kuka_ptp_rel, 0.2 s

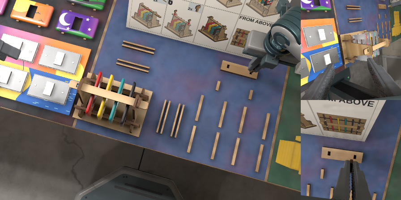R joints 97 37 -93 96 -84 90 -121, 635 -200 80, 0 0 -100, 0 -100 0, 5. L joints 103 86 -88 104 138 -88 22, 451 406 210, -1 -72 -69, -1 -69 72, 70. Torso joints 576. Base. Camera 269 17 1001, 21 4 -98, 27 -96 2

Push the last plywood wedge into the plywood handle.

R: PTP_REL {A1 2.33, A2 -2.90, A3 0.34, A4 2.14, A5 2.37, A6 0.70, A7 5.09}
R: GRIP(0.0)
L: PTP_REL {A1 0.07, A2 -0.03, A3 0.05, A4 -0.02, A5 0.02, A6 -0.07, A7 0.09}
